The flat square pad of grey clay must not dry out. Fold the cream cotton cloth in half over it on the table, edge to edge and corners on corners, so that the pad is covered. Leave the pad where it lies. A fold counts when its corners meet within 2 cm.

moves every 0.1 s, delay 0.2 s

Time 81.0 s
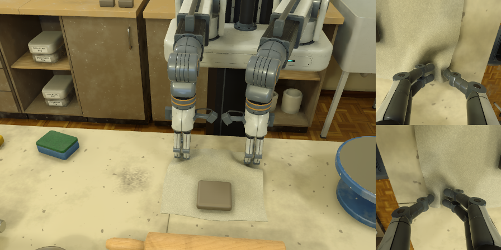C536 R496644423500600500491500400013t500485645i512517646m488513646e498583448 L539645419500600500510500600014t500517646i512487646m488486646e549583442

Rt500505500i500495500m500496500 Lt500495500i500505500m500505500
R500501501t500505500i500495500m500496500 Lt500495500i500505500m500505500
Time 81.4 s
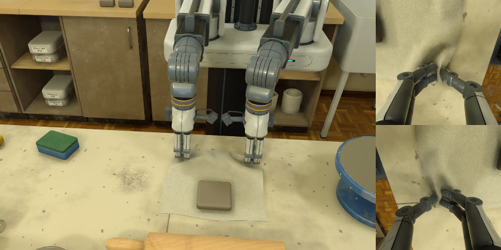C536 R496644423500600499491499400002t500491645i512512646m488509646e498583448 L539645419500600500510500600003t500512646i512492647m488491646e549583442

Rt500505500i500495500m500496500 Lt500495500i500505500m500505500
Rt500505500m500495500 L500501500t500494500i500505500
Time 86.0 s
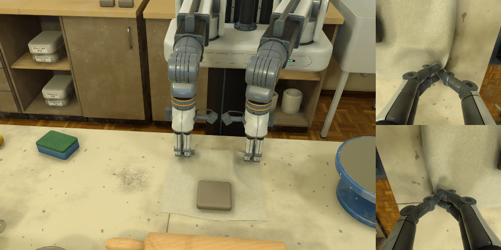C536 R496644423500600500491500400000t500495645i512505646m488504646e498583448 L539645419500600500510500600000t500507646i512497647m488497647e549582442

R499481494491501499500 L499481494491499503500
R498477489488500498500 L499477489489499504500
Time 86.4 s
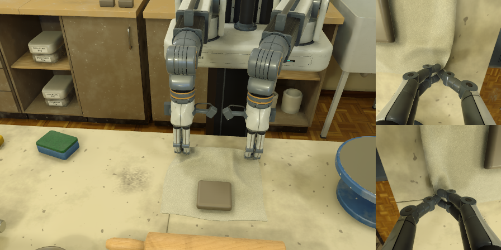C536 R496638420502599489490489401000t500495645i512505646m488504646e497578452 L539639416497599489509511599000t500507646i512497647m488497647e551578446

R498487485492501499500 L499487484
R499494494 L500494494
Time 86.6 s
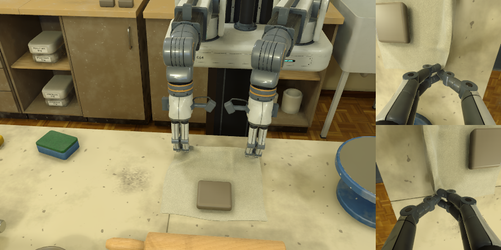C536 R495634416503598481489481402000t500495645i512505646m488504646e496575452 L538635411493598481508519598000t500507646i512497647m488497647e553575446

L501498500499500500500
hold
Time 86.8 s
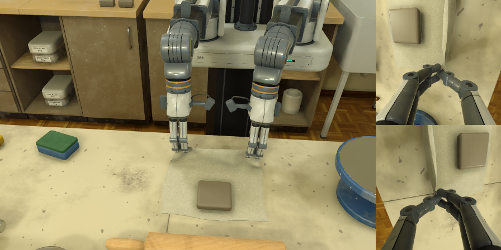C536 R495633414503597478489478403000t500495645i512505646m488504646e496574452 L538634409492597479508522597000t500507646i512497647m488497647e553574445

hold
hold
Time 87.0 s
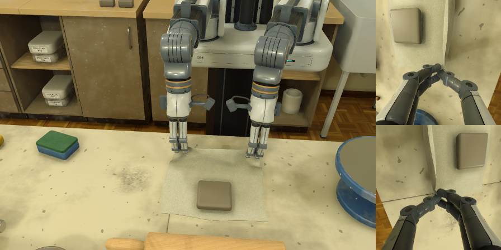C536 R495632414504597478489478403000t500495645i512505646m488504646e495574452 L538634409492597478508522597000t500506646i512497647m488497647e553574446

hold
L500499501
hold
R500495495499499500500 L499496495499500500500
R499490484496499499500 L499490485496500501500
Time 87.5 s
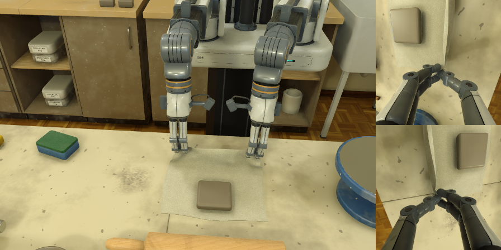C536 R495633414503597478489478403000t500495645i512505646m488504646e495575452 L538634409492597478508522597000t500506646i512497647m488497647e553574446

R497487471495500499500 L498487472495500502500
R496488462 L497488463
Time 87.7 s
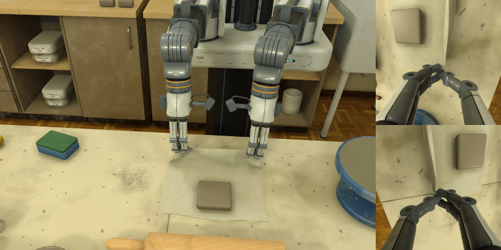C536 R494631411504597476490476403000t500495645i512505646m488504646e495574451 L538632407492597476508524597000t500506646i512497647m488497647e553574444

R495492456498500500500 L496492456498500500500
R494497454 L496497453498500500500
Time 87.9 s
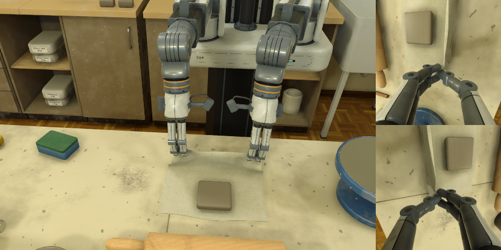C536 R494629404505596473489474404000t500495645i512505646m488504646e494572445 L537630400491596474507527596000t500506646i512497647m488497647e552572439

R494503456498500500500 L496503455
R495508459 L496508458498500501500
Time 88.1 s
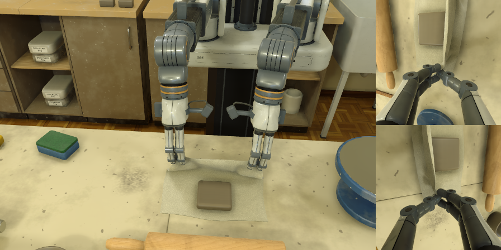C536 R492628394505596473489473404000t500495645i512505646m488504646e493571436 L536629390491596473508527596000t500506646i512497647m488497647e551571430

R496513465497500501500 L497512464498500500500
R496516471 L498515471498500500500
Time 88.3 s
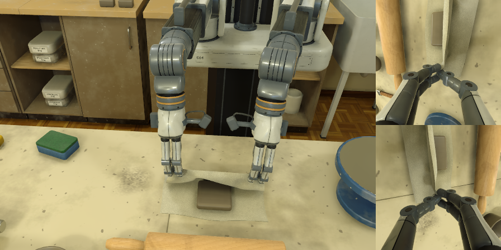C536 R491630385505596472489473404000t500495645i512505646m488504646e491573427 L535631381490596473507528596000t500506646i512497647m488497647e550573421

R497517479 L498516479498499500500
R498516486498500500500 L499517487
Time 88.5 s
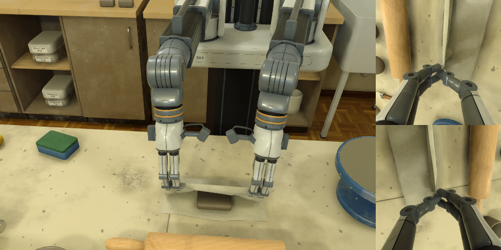C536 R490633379504595471490471405000t500495645i512505646m488504646e491576422 L535634374491595472508529595000t500506646i512497647m488497647e549576415

R499515493 L500515492498500500500
R500512497 L501512496
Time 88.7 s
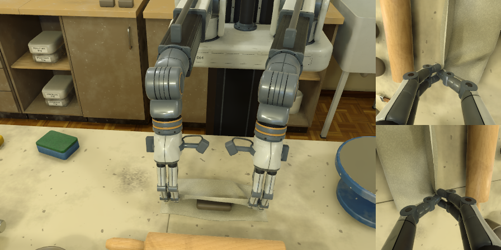C536 R490637375504595470490470405000t500495645i512505646m488504646e490579419 L534638371491595471507530595000t500506646i512498647m488497647e548579413

R500508500 L500508499
hold
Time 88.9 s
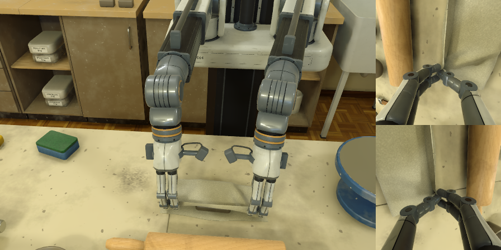C536 R490640375504595469489470405000t500495645i512505646m488504646e490582418 L534641370491595470507531595000t500506646i512498647m488497647e548581412

hold
hold
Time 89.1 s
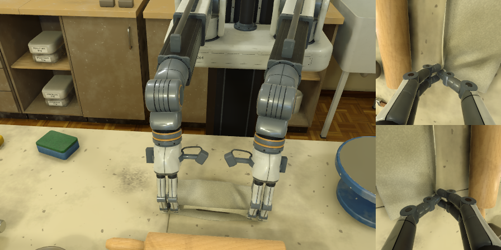C536 R490641375504595469489470405000t500495645i512505646m488504646e490583418 L534642370491595470507531595000t500506646i512497647m488497647e548583412

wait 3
L501499501
hold
Rt500522487i500483492m500484492 Lt500476486i500519490m500519490
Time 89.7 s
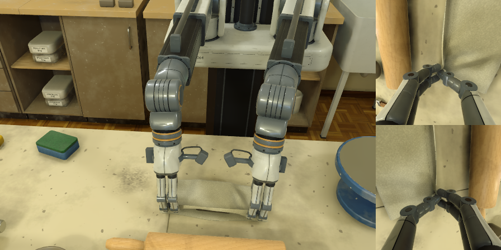C536 R490641375504595469489470405000t500495645i512505646m488504646e490583418 L534642370491595470507531595000t500506646i512497647m488497647e548583412

Rt500513492i500490495m500492495 Lt500486492i500509494m500510494
Rt500499498i500501499m500502499 Lt500500497i500497498m500498498
Rt500492500i500507500m500507501 Lt500507500i500491500m500492500
Rt500491500i500508500m500508501 Lt500508500i500490500m500491500
Rt500491501i500508501m500508501 Lt500508501i500491501m500491501
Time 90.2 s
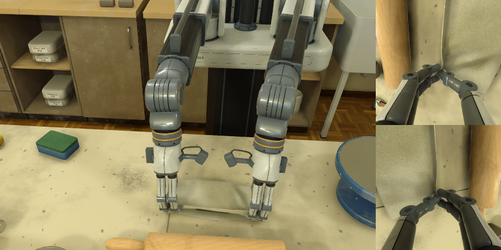C536 R490641375504595469489470405000t500494645i512506646m488505645e490583418 L534642370491595470507531595000t500507645i512496646m488495646e548583412

Rt500496501i500503501m500504501 Lt500503500i500496500m500496500
Rt500500501m500501500 Li500499500m500499500
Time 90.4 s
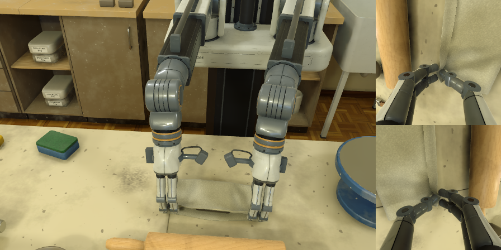C536 R490641375504595469489469405005t500488645i512511646m488510646e490583418 L534642370491595470507531595006t500512645i512490646m488490646e548583412

Rt500494500i500506500m500506500 Lt500506500i500494500m500494500
hold
